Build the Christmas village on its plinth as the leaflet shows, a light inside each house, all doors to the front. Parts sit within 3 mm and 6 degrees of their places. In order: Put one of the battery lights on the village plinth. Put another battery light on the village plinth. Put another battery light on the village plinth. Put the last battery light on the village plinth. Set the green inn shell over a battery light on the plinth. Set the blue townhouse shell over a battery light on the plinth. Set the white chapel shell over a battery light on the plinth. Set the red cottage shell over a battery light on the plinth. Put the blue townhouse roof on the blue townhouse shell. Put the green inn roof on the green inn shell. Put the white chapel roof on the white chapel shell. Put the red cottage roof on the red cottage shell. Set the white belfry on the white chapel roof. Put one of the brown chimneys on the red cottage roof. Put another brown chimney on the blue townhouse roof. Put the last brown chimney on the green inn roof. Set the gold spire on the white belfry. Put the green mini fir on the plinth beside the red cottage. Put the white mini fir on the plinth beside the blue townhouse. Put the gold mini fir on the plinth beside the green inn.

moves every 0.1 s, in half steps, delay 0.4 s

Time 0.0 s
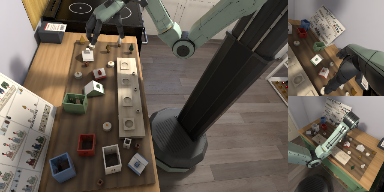C551 R477611415500600500413500451115t519487648i527625649m505626650r484626645e564609417

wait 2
Ri501500500m501500500r500488501
Ri502500500m502500500r500451492
Ri503500500m502500500r502430465
Rm502500500r503442438
Rr503474446
hold
Rr500500492
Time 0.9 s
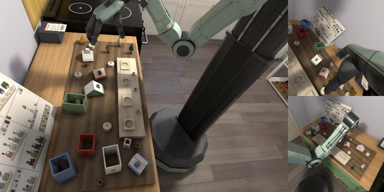C551 R477611415500600500413500451115t519487648i529625649m507626650r483574634e564609417

Ri500499500
R501500494t500504501i500494501m500496500
R503502488t500507501i500491501m500493500
R503506476500502500500t500509501i500489500m500490500
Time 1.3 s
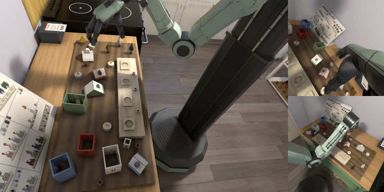C551 R477611415500600500413500451115t519487647i530625649m508626650r486548581e564609417

R501508459500504500500t500510500i500490500m500490500
R503512441500504500500t500510500i500490500m500489500
R507520426500506500500t500511500i500490500m500489500
R509522416500508500500t500511500i500489500m500489500
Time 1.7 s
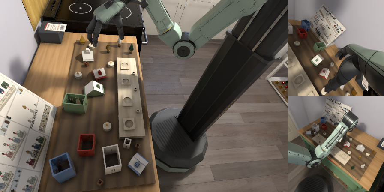C551 R477611412500600500412500452103t520494649i530615650m508618650r486548580e565610416

R509520414500508500500t500511500i500490500m500490500
R511520416500506502500t500510500i500496500m500495500
R513520417500506502500t500503500i500497500m500495500
R511520416500506500500t500503500m500496500
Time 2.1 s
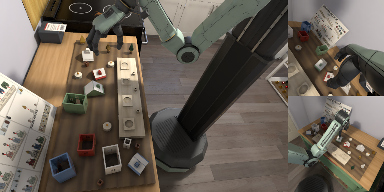C551 R479615396500600500410500456076t520508649i530601650m508604650r486548580e569612408

R509520416498506500500t500502500i500497500m500498500r500500499
R509522416498508500500t500512499i500493499m500494499r500500497
R510522418500508502500t500501500i501500500m500499500r500501500
R510524420500506502500r500500501
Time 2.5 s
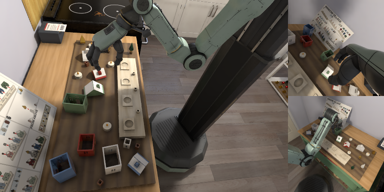C551 R481619378500600501408500461062t520516649i530595650m508597650r486548580e575614401

R508528422500506500500
R505538425498508500500i500501500
R504548429498506502500
R504558437500506502500
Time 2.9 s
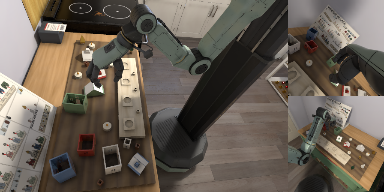C551 R483625359500600500406500466055t520520649i531593650m508594650r486549579e578615395

R504564448500506502500
R503562460
R500554471498502500500
R500538482498502500500
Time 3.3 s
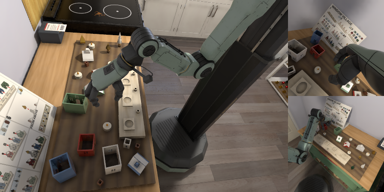C551 R484635344500600501404500472058t520518649i531594650m508595650r487548580e581615391

R500524490
R501512496500502502500
hold
hold
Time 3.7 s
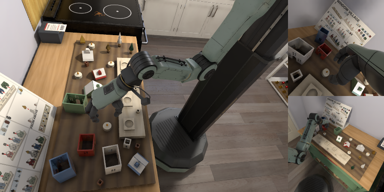C551 R484647336500600500403500474058t520518649i531594650m508595650r487548580e583616390

hold
R500504500
R500510500
R502516502
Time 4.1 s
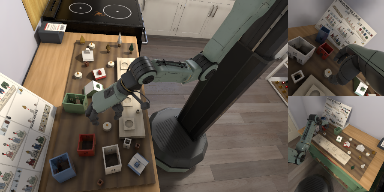C551 R484648336500600500403500475058t520518649i531594650m508595650r487548580e583616390

R501522504
R501530504
R502536502
R502540502
R500538502
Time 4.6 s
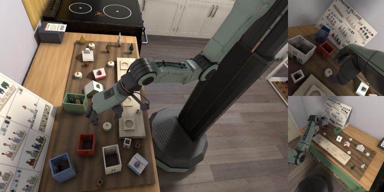C551 R484651336500600500403500475058t520518649i531594650m508595650r487548580e584616391

R500530500
R500524498
R500516500
R500510500
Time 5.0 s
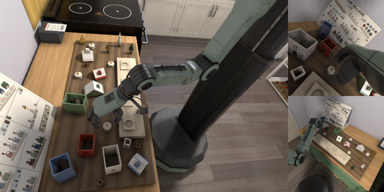C551 R485659337500600500403500475058t520518649i531594650m508595650r487548580e586617392

hold
hold
hold
Rt500504500i500496500m500496500
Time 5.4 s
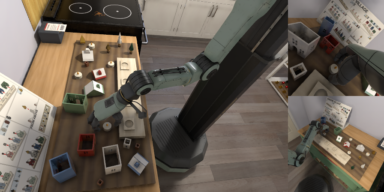C551 R484664337500600500403500475058t520518649i531594650m508595650r487548580e586617392

Rt500505500i500495500m500495500
Rt500505500i500495500m500495500
Rt500504500i500495500m500495500
Rt500504500i500494500m500495500
Rt500504500i500495500m500495500
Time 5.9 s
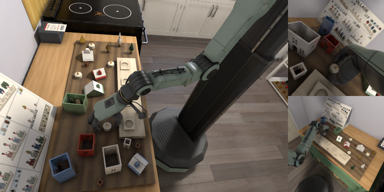C551 R485664337500600500403500475052t520521649i531591650m508592650r487548580e586617392

Rt500504500i500494500m500495500
Rt500504500i500494500m500495500
Rt500504500i500494500m500495500
Rt500505500i500494500m500495500
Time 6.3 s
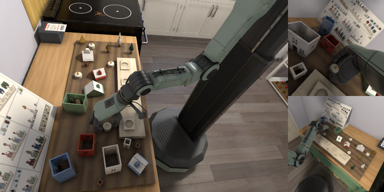C551 R485664337500600500403500475040t520526649i531585650m508585650r487548580e586617392

Rt500505500i500497500m500495500
Rt499500500i500500499m500498500
Rt500505499i499497499m500499499r500500499
Rt500509498i499494499m500497499r500500497
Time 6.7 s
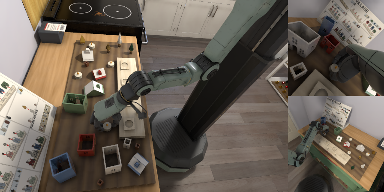C551 R485664337500600500403500475030t520530649i531578650m508579650r487548580e586617392

Ri499495499m500497499r500500496
Rt501508498r500500496
Rr500500496
R500498502t501508498m500497498r500500497
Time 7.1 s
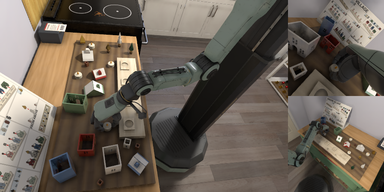C551 R485664337500600500403500475029t519530649i531577650m508578650r487548579e586617392

R500494502i499495499r500501497
R500484500r500501497
R502472498t501509498m500496499r500501497
R502462498r500501497
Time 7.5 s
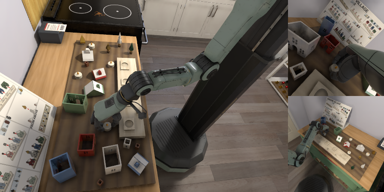C551 R485664337500600500403500475028t519531649i531577650m508578650r487548573e586617392

R500456498
R510454500r500501498
R530458505i499494498r500502498
R545470508t502510498
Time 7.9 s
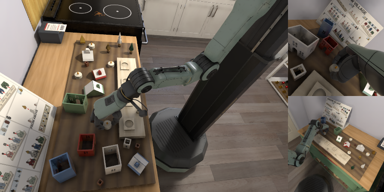C551 R485658337499600500403499475028t519531648i531577650m508578650r486550570e586617392

R554486508
R558498507t502511498
R562502506
R558506505
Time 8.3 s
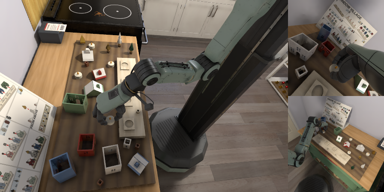C551 R491649337499600500403499475028t519531649i531577650m508578650r486552567e589618393

R548516505
R532524503
R514526501
R502524500
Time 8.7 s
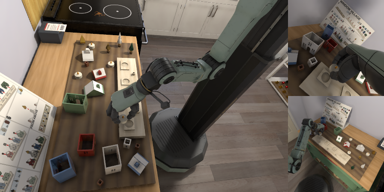C551 R504649339499600500403499475028t520531649i531577650m508578650r486552567e599619398

R500518500
R500510500
hold
hold
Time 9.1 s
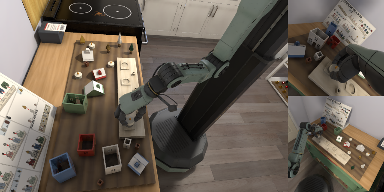C551 R508655339499600500403499475028t520531649i531577650m508578650r486552567e603620401

hold
R498502500
hold
R500502498
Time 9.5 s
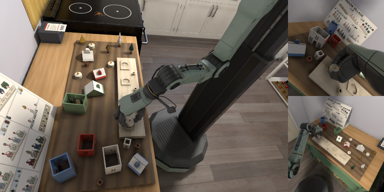C551 R508656339500600500403500475028t520531649i531577650m508578650r486552567e603620401

hold
R498500500
hold
hold
hold
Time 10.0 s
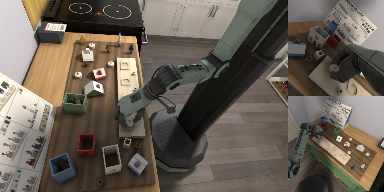C551 R508657339500600500403500475028t520531649i531577650m508578650r486552567e603620401

hold
R502502500
hold
R502504500
hold
R500502500
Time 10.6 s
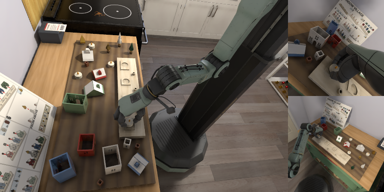C551 R508657339500600500403500475028t520531649i531577650m508578650r486552567e603620401

R500502500
R500504500
R500504500
R500504500
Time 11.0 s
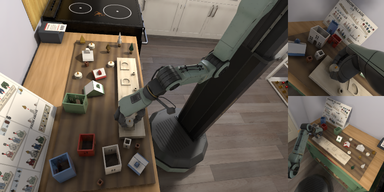C551 R508657339500600500403500475028t520531649i531577650m508578650r486552567e603620401

R500504500
hold
R500504502
hold
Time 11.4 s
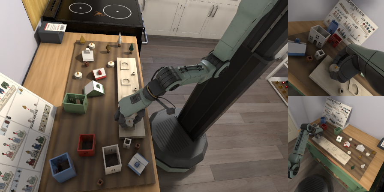C551 R508658339500600500403500475028t520531649i531577650m508578650r486552567e603620401

R500500500
hold
hold
hold
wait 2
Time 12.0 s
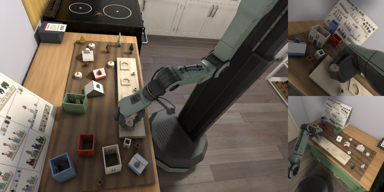C551 R508658339500600500403500475028t520531649i531577650m508578650r486552567e603620401

Rt500508498i500496499
Rt500503500i500499500m500499500
Rt500499500i500501500m500501500
hold
Ri500501500m500501500
Rt500499500i500501500m500501500
Rt500497500i500504500m500503500
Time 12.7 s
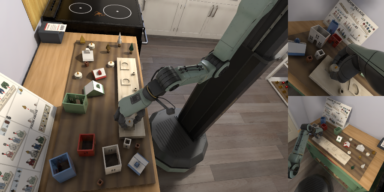C551 R508658339500600500403500475029t519530649i531577650m508578650r486552567e603620401

Rt500493500i500510500m500508500r500498504
Rt500491500i499515500m500510500r500497507
Rt500491500i499514500m500511500r500497508
Rt500496500i500506500r500499507
